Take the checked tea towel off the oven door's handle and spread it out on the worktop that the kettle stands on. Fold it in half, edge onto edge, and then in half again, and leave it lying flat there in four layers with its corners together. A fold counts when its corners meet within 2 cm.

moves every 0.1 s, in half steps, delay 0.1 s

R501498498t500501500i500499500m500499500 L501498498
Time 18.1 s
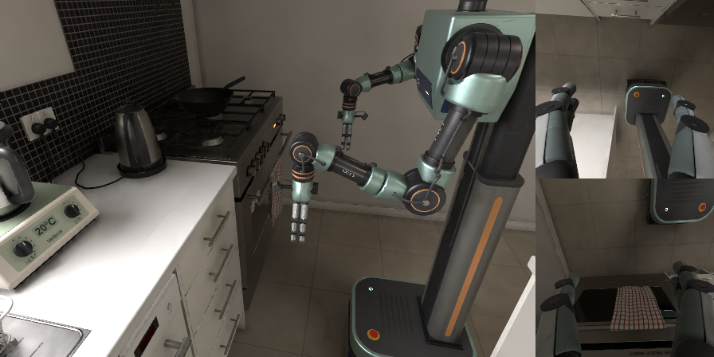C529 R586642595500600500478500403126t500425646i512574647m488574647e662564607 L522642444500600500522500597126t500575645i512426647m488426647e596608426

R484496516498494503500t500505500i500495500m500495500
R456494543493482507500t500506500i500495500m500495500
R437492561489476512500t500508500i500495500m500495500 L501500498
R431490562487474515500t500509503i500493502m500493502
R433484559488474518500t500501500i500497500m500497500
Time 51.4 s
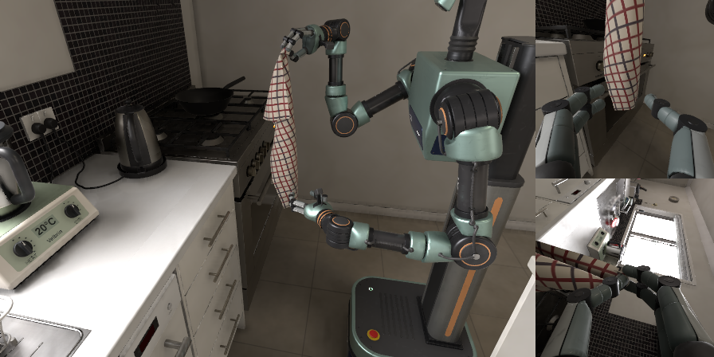C529 R514532512425514435507404472000t500497641i512505644m488504644e569602542 L527645483467508594594500533055t500537646i512464647m488464647e623635407

hold
hold
hold
hold
hold
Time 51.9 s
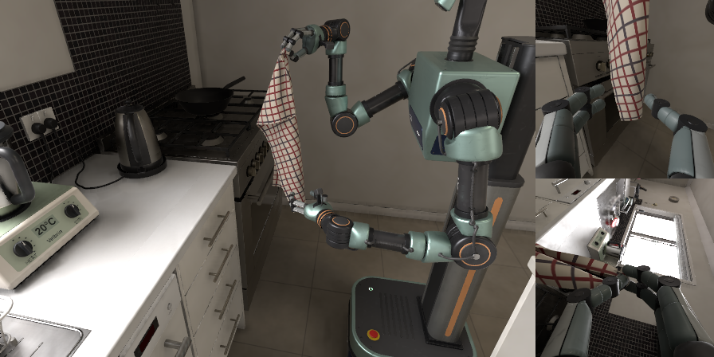C529 R514532512425514435507404472000t500497641i512505644m488504644e569602542 L527645483467508594594500533055t500537646i512464647m488464647e623635407

hold
hold
hold
hold
hold
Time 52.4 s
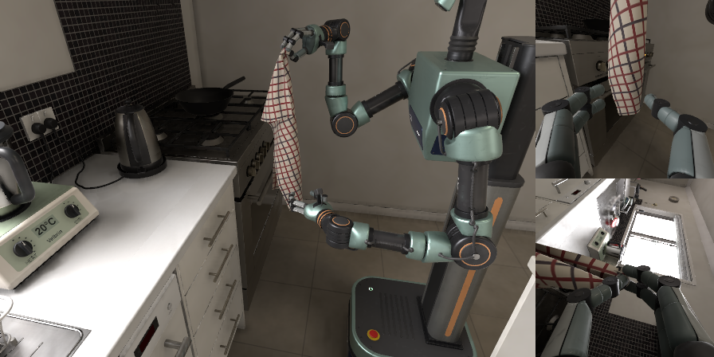C529 R514532512425514435507404472000t500497641i512505644m488504644e569602542 L527645483467508594594500533055t500537646i512464647m488464647e623635407

hold
hold
hold
hold
hold
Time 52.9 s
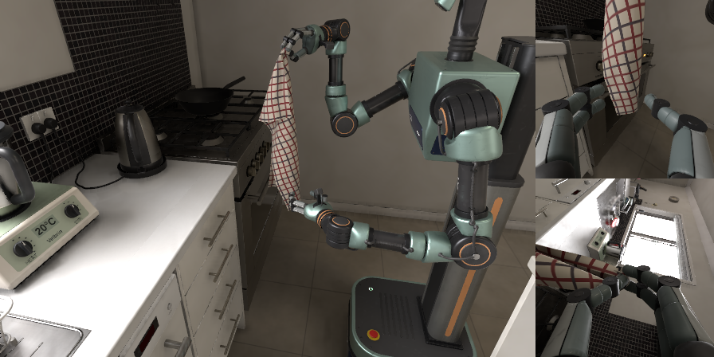C529 R514532512425514435507404472000t500497641i512505644m488504644e569602542 L527645483467508594594500533055t500537646i512464647m488464647e623635407

hold
hold
hold
hold
hold
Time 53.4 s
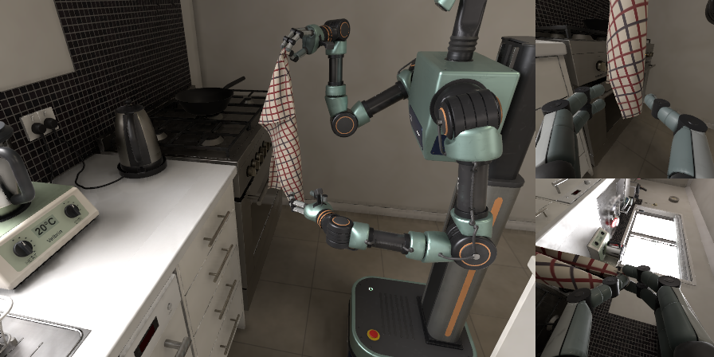C529 R514532512425514435507404472000t500497641i512505644m488504644e569602542 L527645483467508594594500533055t500537646i512464647m488464647e623635407

hold
hold
hold
hold
hold
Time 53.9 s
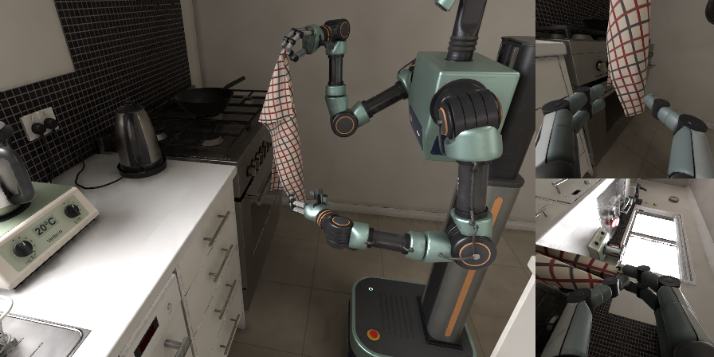C529 R514532512425514435507404472000t500497641i512505644m488504644e569602542 L527645483467508594594500533055t500537646i512464647m488464647e623635407

hold
hold
hold
hold
hold
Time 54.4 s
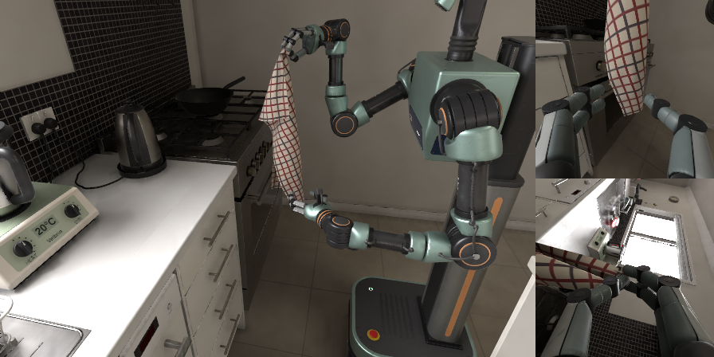C529 R514532512425514435507404472000t500497641i512505644m488504644e569602542 L527645483467508594594500533055t500537646i512464647m488464647e623635407

hold
hold
hold
hold
hold
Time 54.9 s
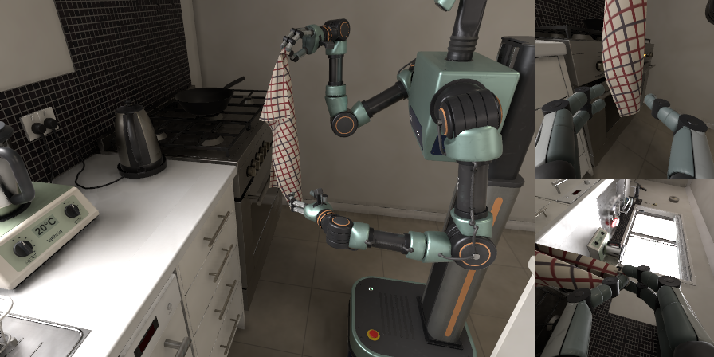C529 R514532512425514435507404472000t500497641i512505644m488504644e569602542 L527645483467508594594500533055t500537646i512464647m488464647e623635407

hold
hold
hold
hold
hold
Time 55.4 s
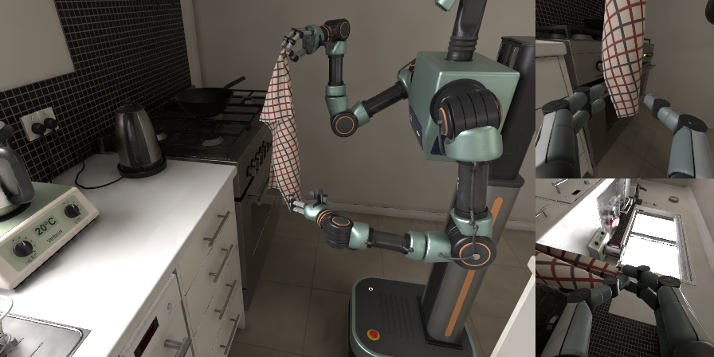C529 R514532512425514435507404472000t500497641i512505644m488504644e569602542 L527645483467508594594500533055t500537646i512464647m488464647e623635407

hold
hold
hold
hold
hold
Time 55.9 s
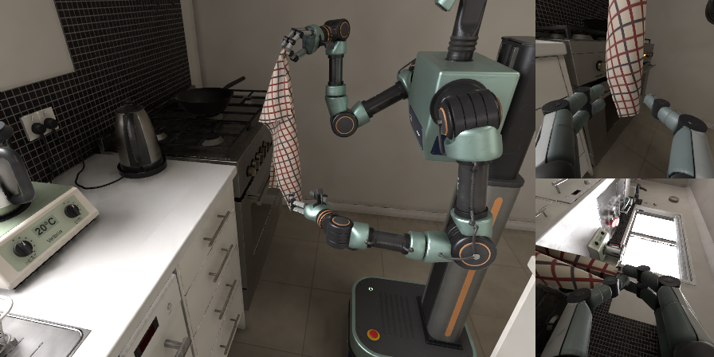C529 R514532512425514435507404472000t500497641i512505644m488504644e569602542 L527645483467508594594500533055t500537646i512464647m488464647e623635407

hold
hold
hold
hold
hold
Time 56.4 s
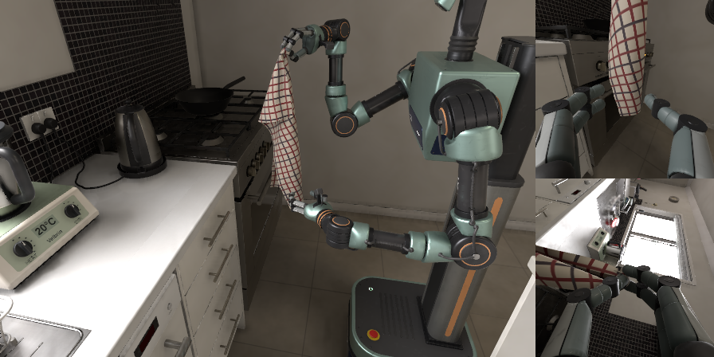C529 R514532512425514435507404472000t500497641i512505644m488504644e569602542 L527645483467508594594500533055t500537646i512464647m488464647e623635407

hold
hold
hold
hold
hold
hold
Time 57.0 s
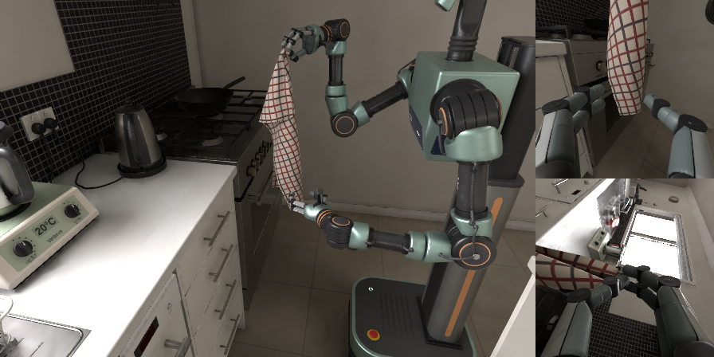C529 R514532512425514435507404472000t500497641i512505644m488504644e569602542 L527645483467508594594500533055t500537646i512464647m488464647e623635407

hold
hold
hold
hold
hold
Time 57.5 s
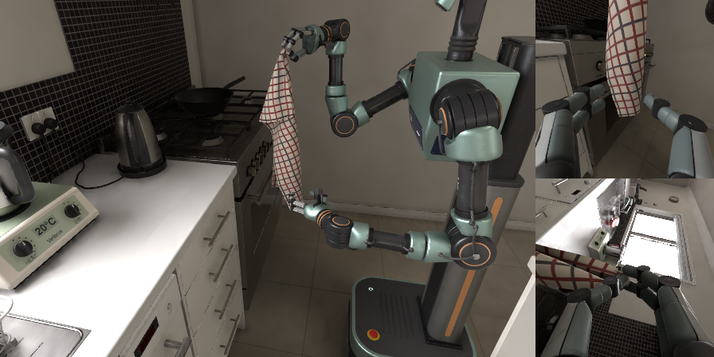C529 R514532512425514435507404472000t500497641i512505644m488504644e569602542 L527645483467508594594500533055t500537646i512464647m488464647e623635407

hold
hold
hold
hold
hold
hold
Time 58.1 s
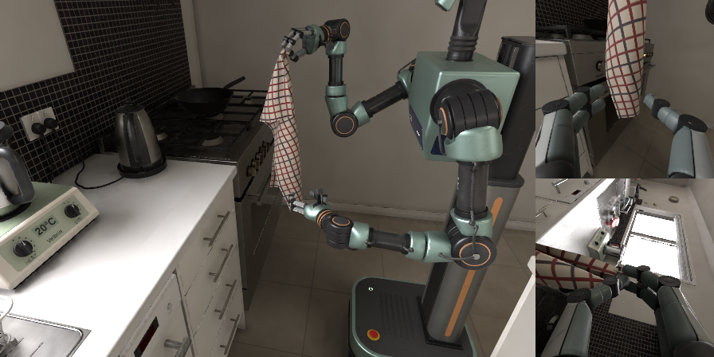C529 R514532512425514435507404472000t500497641i512505644m488504644e569602542 L527645483467508594594500533055t500537646i512464647m488464647e623635407

hold
hold
hold
hold
hold
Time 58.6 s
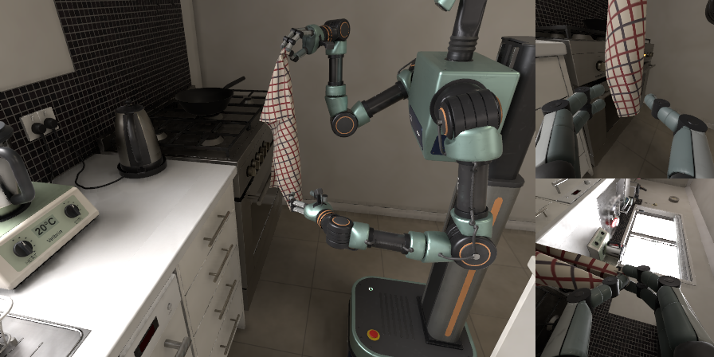C529 R514532512425514435507404472000t500497641i512505644m488504644e569602542 L527645483467508594594500533055t500537646i512464647m488464647e623635407

hold
hold
hold
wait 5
R503498499501496503500 L498498499
R503498499503490507500 L495500497500502500500
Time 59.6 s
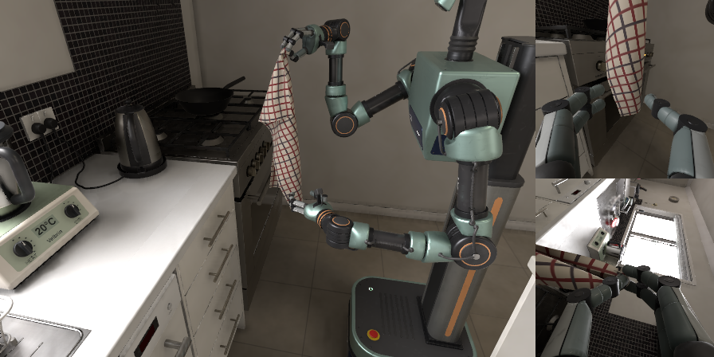C529 R514532512426514434508404471000t500497641i512505644m488504644e569602542 L527645483467508594594500533055t500537646i512464647m488464647e623635407

R503498499507484512500 L491504496
R506500499509478516500 L486504495500504500500
R507500500509472518500 L483506493500504500500
R507498500508468520500i500482490 L482508490499504502500
R506496499508470520500 L482508490500504500500
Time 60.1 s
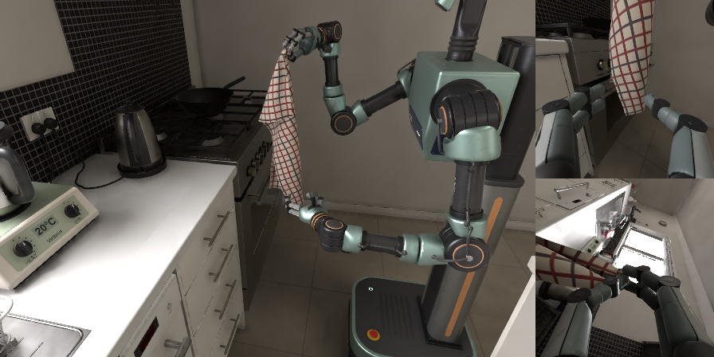C529 R515532512440510421527409468000t500497641i512505644m488504644e571603553 L523647481470508595595500530055t500537646i512464647m488464647e617636406

R506496499510470521500 L481506492500504500500
R506498499510468521500 L481506492500504500500
R506498499508468520500 L482508490500504500500
R507498497510468521500 L482508490500504500500
R507496497510470521500 L481506492500504500500
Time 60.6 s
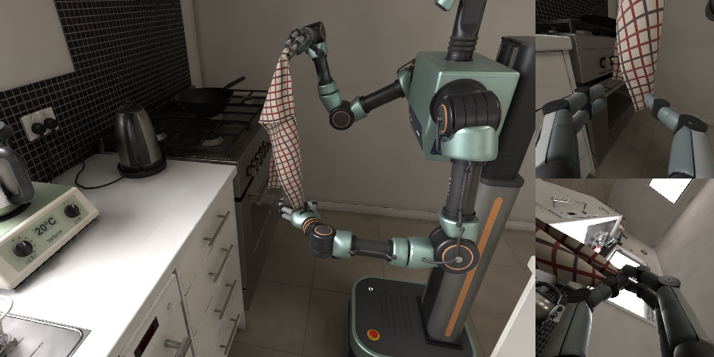C529 R516532511463508407552419472000t500497641i512504644m488504644e571599559 L517649479474508596596500526055t500537646i512464647m488464647e610636404

R507496497511470520500 L481506492500504500500
R505498496511470520500 L481506492499504502500
R505496496510468521500 L481506492
R505496496510470521500 L481506492500504500500
R507496497511470520500 L482508490
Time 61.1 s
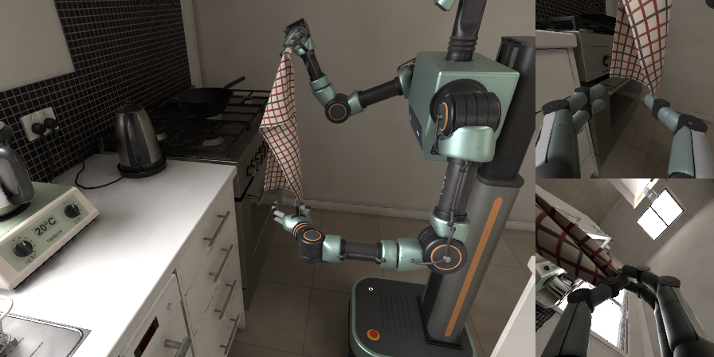C529 R518532510488512401573433483000t500497641i512504644m488504644e566591558 L512651477477508597597500523055t500537646i512464647m488464647e603635404

R507498497511470520500 L482508490500504500500
R505496496509472518500 L484506492500504500500
R505496496508474517500 L483504493500504500500
R506498499508480513500 L489504495
R506498499506488509500 L492502497
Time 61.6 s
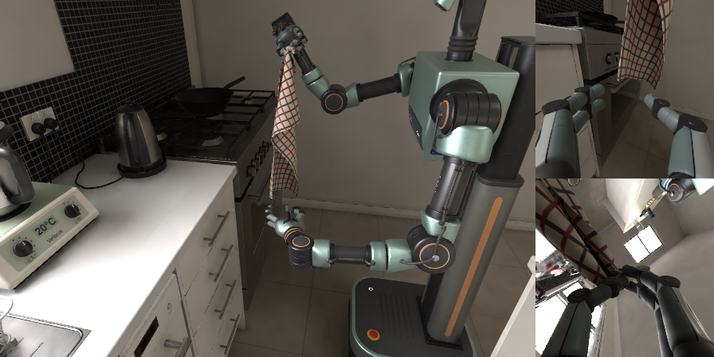C529 R519532510510520402584446498000t500497641i512504644m488504644e562582556 L507654475481508598598500520055t500537646i512464647m488464647e596634404

R506496499502494504500 L498500499
hold
R502498501
hold
hold
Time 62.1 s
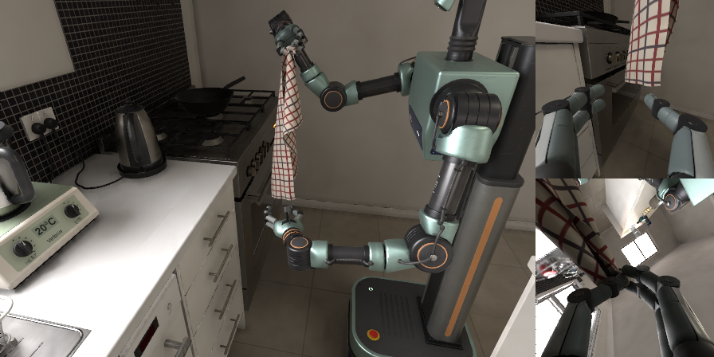C529 R519532509512521403585447499000t500497641i512504644m488504644e561581555 L507654475480508598598500520055t500537646i512464647m488464647e596634404

hold
hold
hold
hold
hold
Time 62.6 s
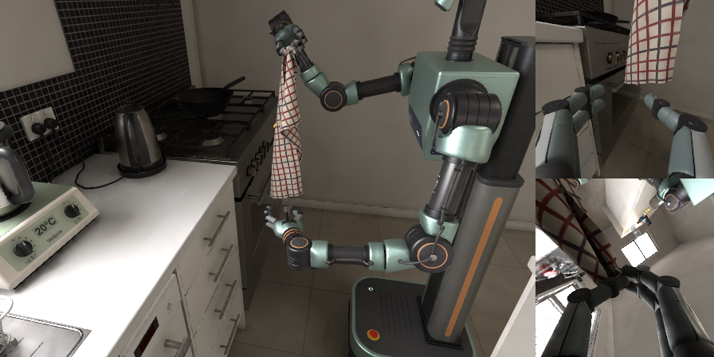C529 R519532509512521403585447499000t500497641i512504644m488504644e561581555 L507654475480508598598500520055t500537646i512464647m488464647e596634404

hold
hold
hold
hold
hold
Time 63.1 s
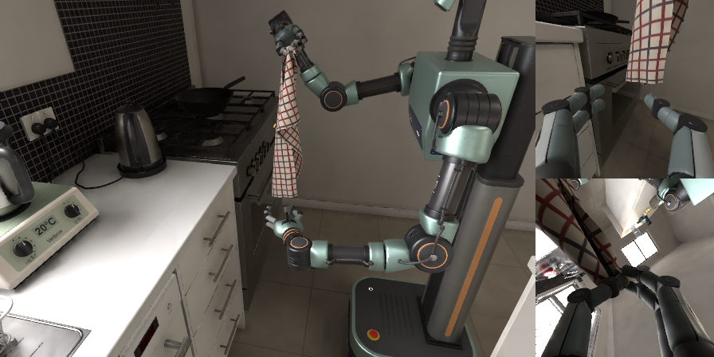C529 R519532509512521403585447499000t500497641i512504644m488504644e561581555 L507654475480508598598500520055t500537646i512464647m488464647e596634404

hold
hold
hold
hold
hold
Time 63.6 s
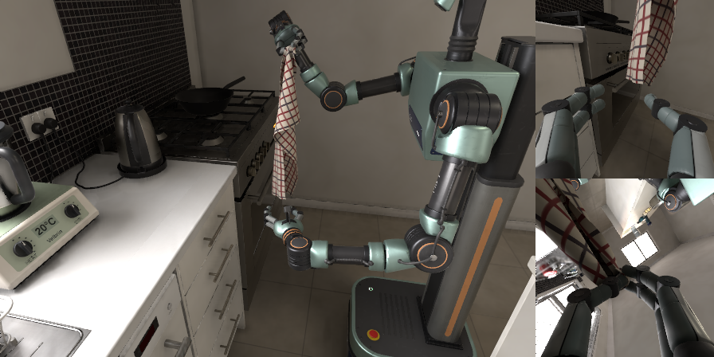C529 R519532509512521403585447499000t500497641i512504644m488504644e561581555 L507654475480508598598500520055t500537646i512464647m488464647e596634404

hold
hold
hold
hold
hold
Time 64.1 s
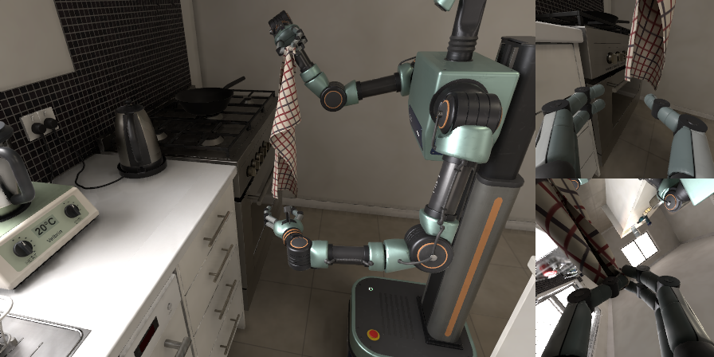C529 R519532509512521403585447499000t500497641i512504644m488504644e561581555 L507654475480508598598500520055t500537646i512464647m488464647e596634404

hold
hold
hold
hold
hold
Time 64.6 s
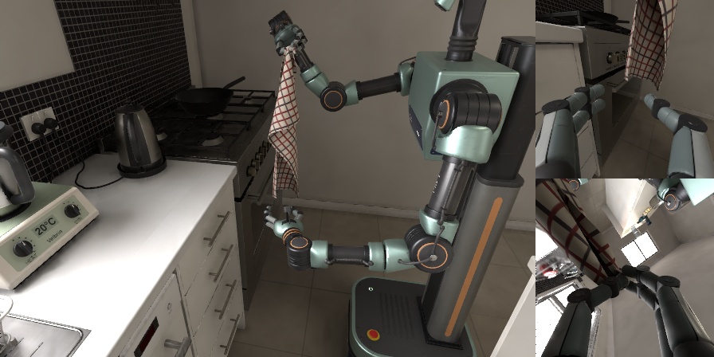C529 R519532509512521403585447499000t500497641i512504644m488504644e561581555 L507654475480508598598500520055t500537646i512464647m488464647e596634404

hold
hold
hold
hold
hold
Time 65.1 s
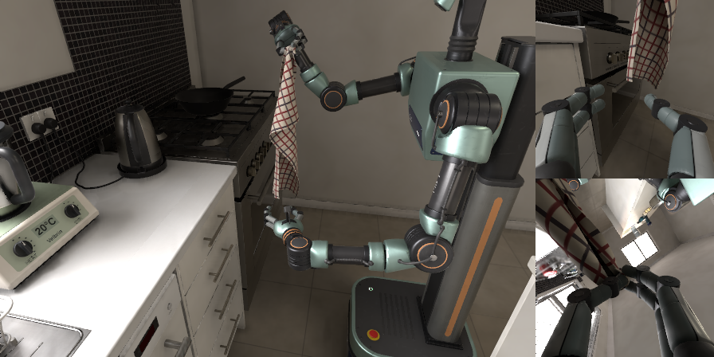C529 R519532509512521403585447499000t500497641i512504644m488504644e561581555 L507654475480508598598500520055t500537646i512464647m488464647e596634404

hold
hold
hold
hold
hold
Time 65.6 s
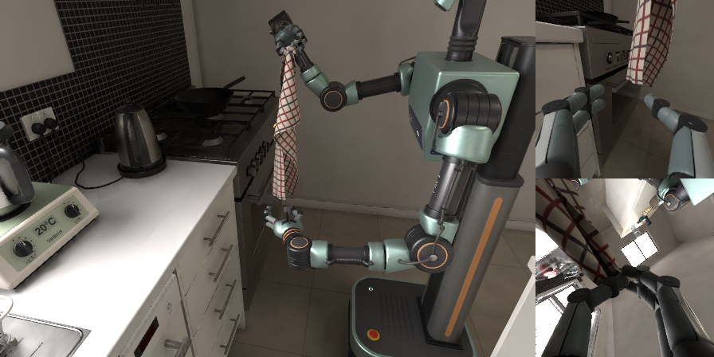C529 R519532509512521403585447499000t500497641i512504644m488504644e561581555 L507654475480508598598500520055t500537646i512464647m488464647e596634404

hold
hold
hold
hold
hold
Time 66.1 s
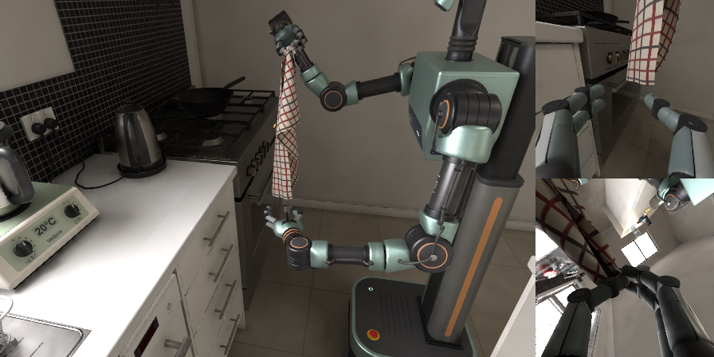C529 R519532509512521403585447499000t500497641i512504644m488504644e561581555 L507654475480508598598500520055t500537646i512464647m488464647e596634404

hold
hold
hold
hold
hold
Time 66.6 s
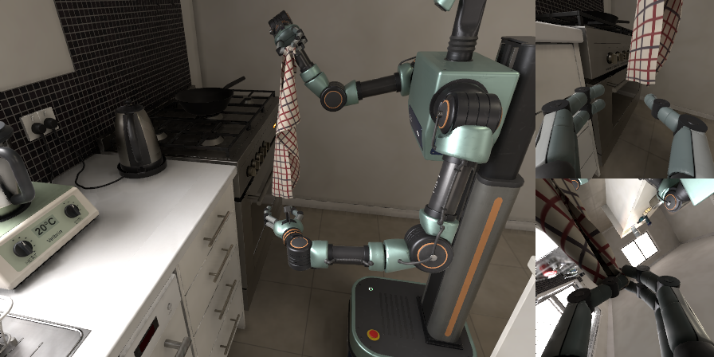C529 R519532509512521403585447499000t500497641i512504644m488504644e561581555 L507654475480508598598500520055t500537646i512464647m488464647e596634404

hold
hold
hold
hold
hold
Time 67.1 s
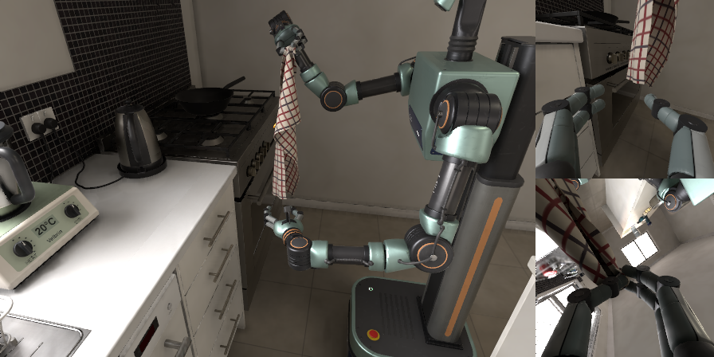C529 R519532509512521403585447499000t500497641i512504644m488504644e561581555 L507654475480508598598500520055t500537646i512464647m488464647e596634404

hold
hold
hold
hold
hold
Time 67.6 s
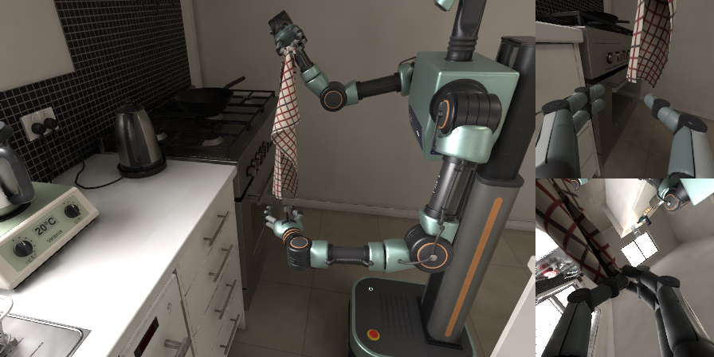C529 R519532509512521403585447499000t500497641i512504644m488504644e561581555 L507654475480508598598500520055t500537646i512464647m488464647e596634404

hold
hold
hold
L510498507500494500500
L517496514500486500500
L527494524500478500500
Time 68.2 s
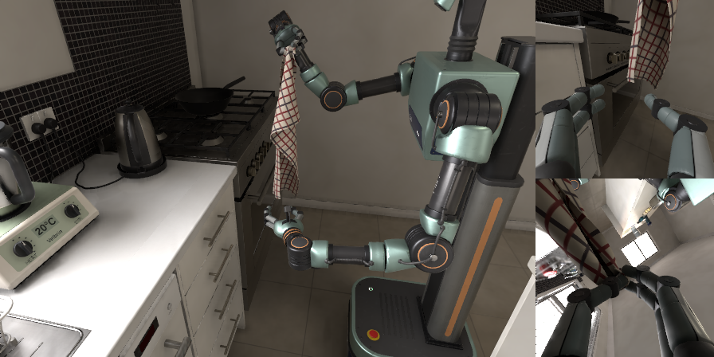C529 R519532509512521403585447499000t500497641i512504644m488504644e561581555 L508654476478508597597500523055t500537646i512464647m488464647e600635405

L533492530500472500500
R504498501 L536492532500470500500
L533492530499470502500
L528494526500474500500
L521494519502480501500
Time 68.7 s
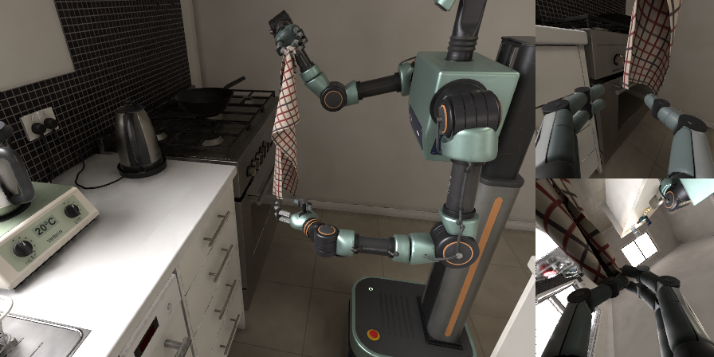C529 R519532509512521403585447499000t500497641i512504644m488504644e561581555 L515652483454509588589500546055t500537646i512464647m488464647e621637414

L510496510
hold
L501500498500500500500
hold
L503498499
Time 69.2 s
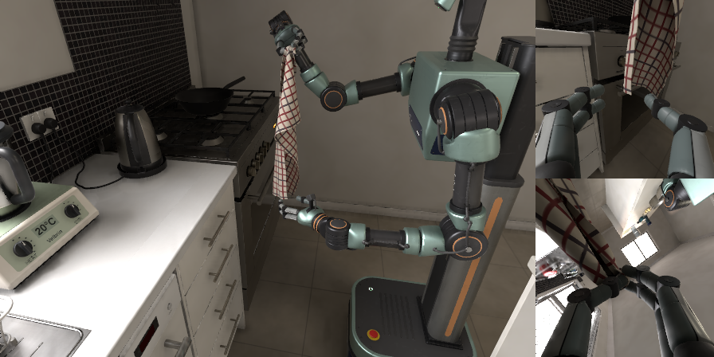C529 R519532509512521403585447499000t500497641i512504644m488504644e561581555 L517652484448508585586500552055t500537646i512464647m488464647e624636417

hold
hold
hold
hold
hold
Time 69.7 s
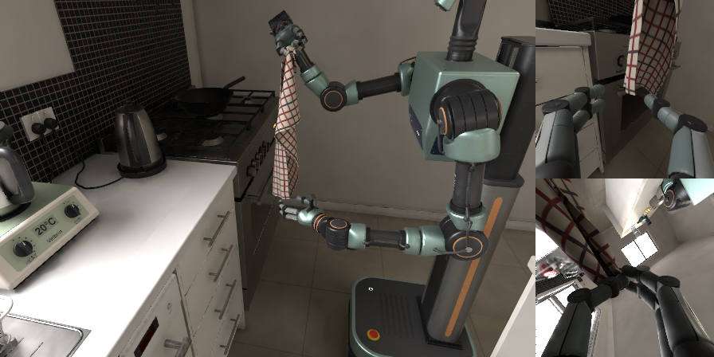C529 R519532509512521403585447499000t500497641i512504644m488504644e561581555 L517652484448508585586500552055t500537646i512464647m488464647e624636416

hold
hold
hold
hold
hold
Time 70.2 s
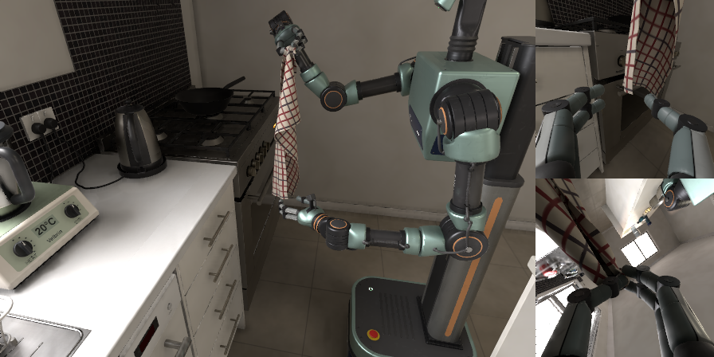C529 R519532510512521403585447499000t500497641i512504644m488504644e561581555 L517652484448508585586500552055t500537646i512464647m488464647e624636416

hold
hold
hold
hold
hold
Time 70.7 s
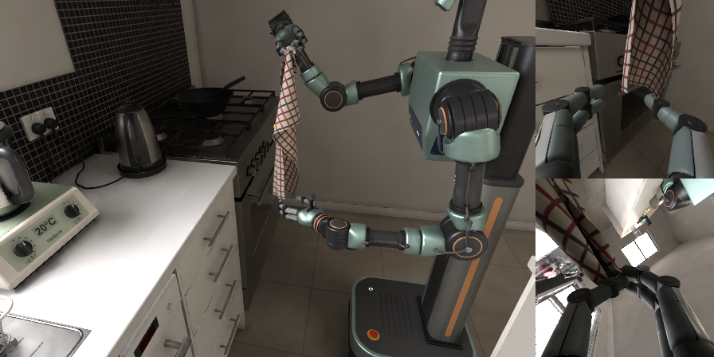C529 R519532510512521403585447499000t500497641i512504644m488504644e561581555 L517652484448508585586500552055t500537646i512464647m488464647e624636416

hold
hold
L495498528500490500500t500499500i500501500m500501500
L488496553500480500500t500493499i500505499m500505499
L482496555500484500500t500497500i500503500m500503500
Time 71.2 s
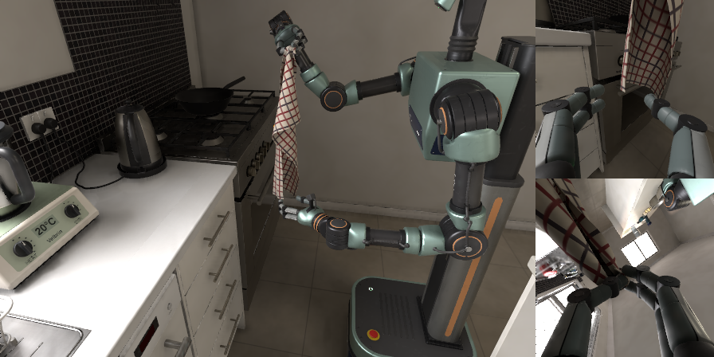C529 R519532509512521403585447499000t500497641i512504644m488504644e561581555 L516652488445508583583500556054t500536646i512465647m488465647e626636425

L480500544500492500500t500492500i500508500m500508500
L482500529t500498500i500501500m500501500
L489500517t500488498i500508499m500508499
L494498508t500495500i500505500m500505500
Lt500496501
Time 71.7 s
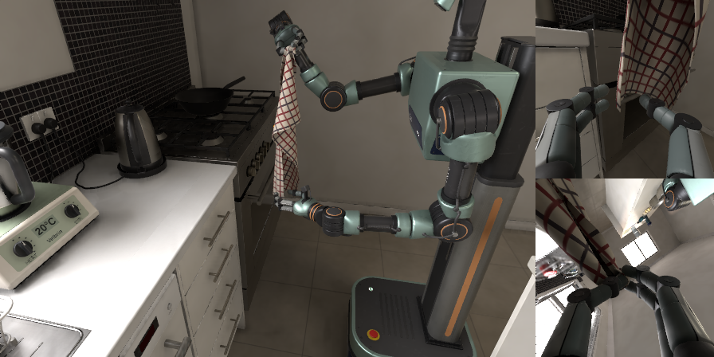C529 R519532510512521403585447499000t500497641i512504644m488504644e561581555 L511652497440508580580500560035t500525645i512473646m488473646e623636434

L500498500t500497501i500503501m500503501
Lt500496500i500504500m500504500
Lt500495500i500505500m500505500
Lt500495500i500505500m500505500
Lt500495500i500505500m500505500
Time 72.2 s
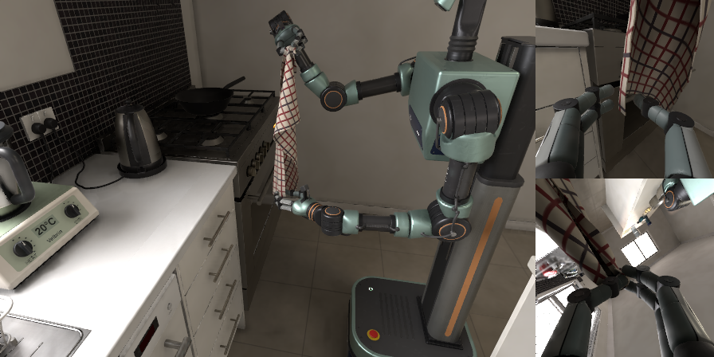C529 R519532510512521403585447499000t500497641i512504644m488504644e561581555 L511652497440508580580500560024t500520645i512479646m488479646e623636434

Lt500495500i500505500m500505500
Lt500495500i500505500m500505500
Lt500495500i500505500m500505500
Lt500495500i500505500m500505500
Lt500495500i500505500m500505500
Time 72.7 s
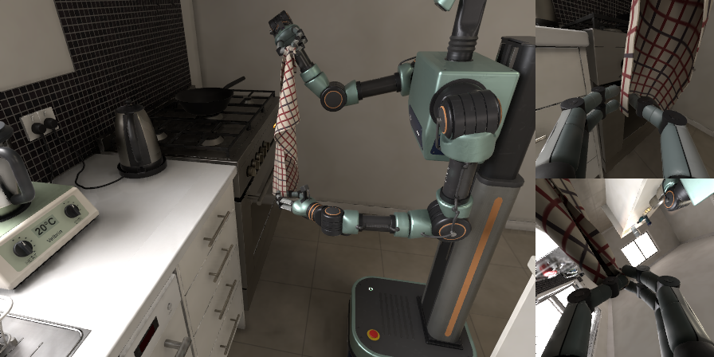C529 R519532510512521403585447499000t500497641i512504644m488504644e561581555 L511652497440508580580500560009t500512645i512486647m488486647e623636434

Lt500495500i500505500m500505500
Lt500496500i500505500m500505500
Lt500495500i500505500m500505500
Lt500495500i500505500m500505500
Lt500495500i500505500m500505500
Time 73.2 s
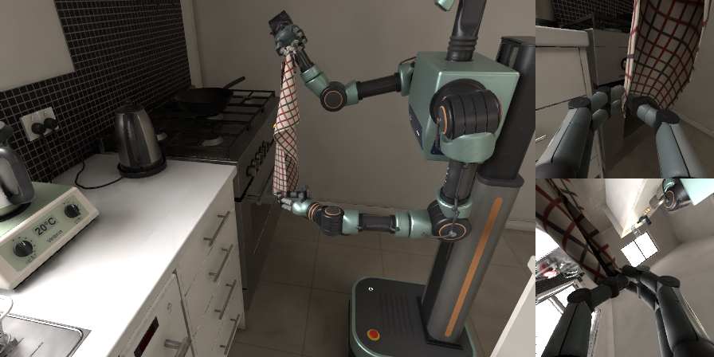C529 R519532510512521403585447499000t500497641i512504644m488504644e561581555 L511652497440508580580500560000t500505646i512493647m488492647e623636434

Li500506499m500507499
Lt500495498i500504498m500504498
Lt500482490i500513493m500514493
Lt500471482i500522488m500523488
Lt500466476i500527485m500528484
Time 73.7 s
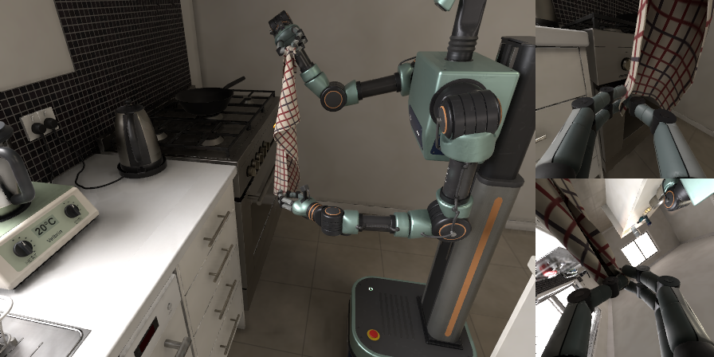C529 R519532510512521403585447499000t500497641i512504644m488504644e561581555 L511652497440508580580500560000t500504646i512495647m488494648e623636434

hold
Lt500468477
hold
hold
hold
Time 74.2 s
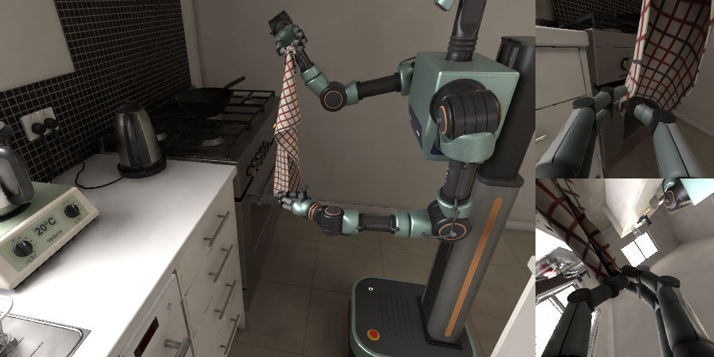C529 R519532510512521403585447499000t500497641i512504644m488504644e561581555 L511652497440508580580500560000t500503646i512496647m488494647e623636434

hold
hold
hold
hold
hold
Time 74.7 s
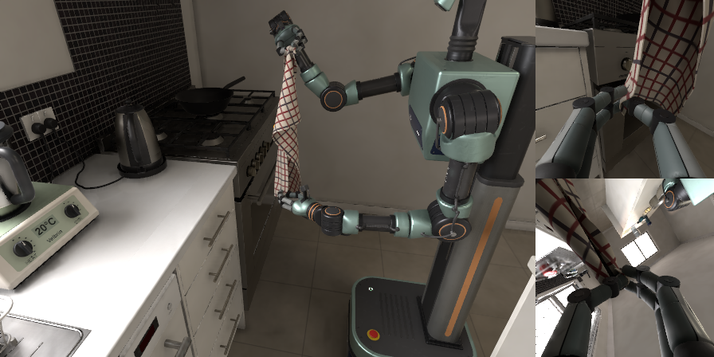C529 R519532510512521403585447499000t500497641i512504644m488504644e561581555 L511652497440508580580500560000t500503646i512496647m488494647e623636434

hold
hold
hold
hold
hold
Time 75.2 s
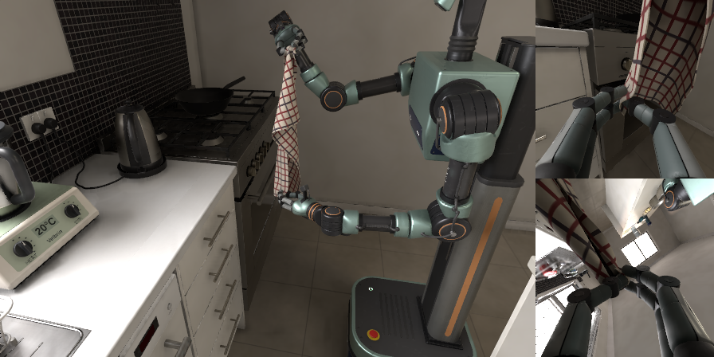C529 R519532510512521403585447499000t500497641i512504644m488504644e561581555 L511652497440508580580500560000t500503646i512496647m488494647e623636434

hold
hold
hold
hold
hold
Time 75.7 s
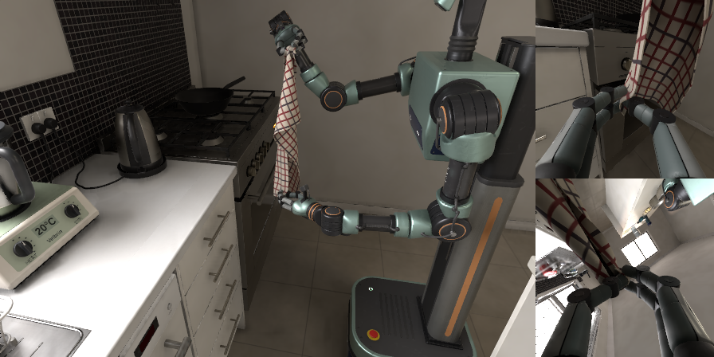C529 R519532510512521403585447499000t500497641i512504644m488504644e561581555 L511652497440508580580500560000t500503646i512496647m488494647e623636434

hold
hold
hold
hold
hold
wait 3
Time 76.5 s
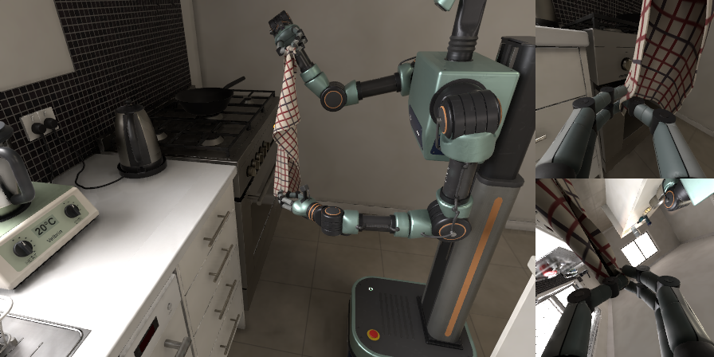C529 R519532510512521403585447499000t500497641i512504644m488504644e561581555 L511652497440508580580500560000t500503646i512496647m488494647e623636434

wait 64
R501500498501500506500 L497492491496498502500
R497504498502500508500 L487482479491494506500
R495510497504502512500 L474468463486490510500
R491514496504502515500 L466458450483488515500
R489516495505502521500 L460450441480486518500
